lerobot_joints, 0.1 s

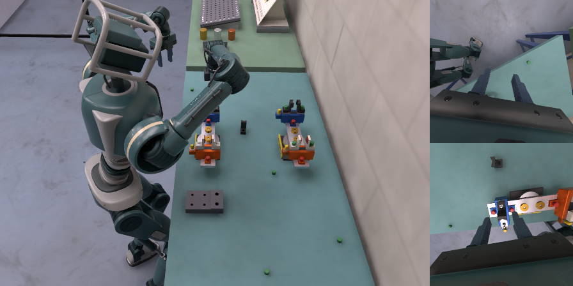R joints 124 2 -115 86 -53 73 97, 422 48 204, 1 0 -100, -44 -90 0, 46. L joints 101 79 -78 123 -75 107 -28, 337 335 230, 1 -1 -100, 96 27 0, 47. Torso joints 406. Base. Camera -212 -964 1110, 38 60 -70, 85 -52 2
{"right_j1.pos": 124.4, "right_j2.pos": 1.8, "right_j3.pos": -115.0, "right_j4.pos": 86.4, "right_j5.pos": -52.6, "right_j6.pos": 72.6, "right_j7.pos": 96.9, "right_grip.pos": 42, "left_j1.pos": 101.2, "left_j2.pos": 78.7, "left_j3.pos": -77.9, "left_j4.pos": 122.8, "left_j5.pos": -75.1, "left_j6.pos": 107.5, "left_j7.pos": -27.6, "left_grip.pos": 43, "t1.pos": 405.9, "forward.pos": 0.0, "left.pos": 0.0, "turn_left.pos": 0.0}

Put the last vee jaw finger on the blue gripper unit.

{"right_j1.pos": 118.9, "right_j2.pos": 4.2, "right_j3.pos": -113.7, "right_j4.pos": 82.5, "right_j5.pos": -57.2, "right_j6.pos": 75.1, "right_j7.pos": 75.0, "right_grip.pos": 42, "left_j1.pos": 101.2, "left_j2.pos": 78.7, "left_j3.pos": -77.9, "left_j4.pos": 122.8, "left_j5.pos": -75.1, "left_j6.pos": 107.5, "left_j7.pos": -27.5, "left_grip.pos": 43, "t1.pos": 405.8, "forward.pos": 0.1, "left.pos": 0.1, "turn_left.pos": 0.0}
